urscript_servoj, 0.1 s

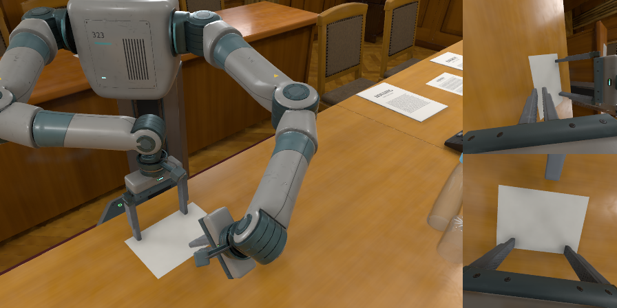R joints 82 -5 -94 88 -98 86 -131, 505 168 13, 1 1 -100, 70 -71 0, 128. L joints 81 39 -94 57 129 -99 -27, 616 278 47, -50 -50 -71, -51 -50 71, 13. Torso joints 602. Camera 1175 379 694, -82 -4 -57, -5 100 1
servoj([1.4308, -0.0835, -1.6455, 1.5422, -1.7179, 1.4985, -2.2834]) # right
rq_move(1) # right
servoj([1.4125, 0.6759, -1.6401, 1.0026, 2.2515, -1.7255, -0.4794]) # left
rq_move(230) # left
set_torso([0.602])

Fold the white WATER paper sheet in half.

servoj([1.4221, -0.0837, -1.6537, 1.5373, -1.7228, 1.4933, -2.2867]) # right
rq_move(0) # right
servoj([1.4152, 0.6749, -1.6413, 1.0010, 2.2486, -1.7278, -0.4778]) # left
